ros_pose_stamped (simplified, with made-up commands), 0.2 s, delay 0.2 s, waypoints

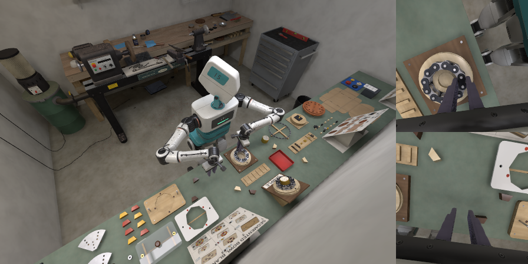R 389 -267 1010, 0 0 -100, 1 -100 0, 30. L 314 66 927, 0 0 -100, -97 24 0, 20. Base. Camera 757 -598 2095, -52 32 -79, 54 84 -1
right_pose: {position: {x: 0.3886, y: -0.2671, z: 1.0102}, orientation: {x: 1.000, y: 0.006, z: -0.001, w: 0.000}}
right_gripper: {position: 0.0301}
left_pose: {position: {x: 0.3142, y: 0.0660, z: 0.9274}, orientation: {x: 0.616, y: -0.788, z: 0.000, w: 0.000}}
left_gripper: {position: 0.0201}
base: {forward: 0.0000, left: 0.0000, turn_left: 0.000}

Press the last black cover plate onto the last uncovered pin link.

right_pose: {position: {x: 0.3886, y: -0.2671, z: 1.0102}, orientation: {x: 1.000, y: 0.001, z: -0.002, w: 0.002}}
left_pose: {position: {x: 0.3145, y: 0.0658, z: 0.9284}, orientation: {x: 0.616, y: -0.788, z: 0.001, w: 0.004}}
left_gripper: {position: 0.0001}
base: {forward: 0.0000, left: 0.0001, turn_left: 0.000}
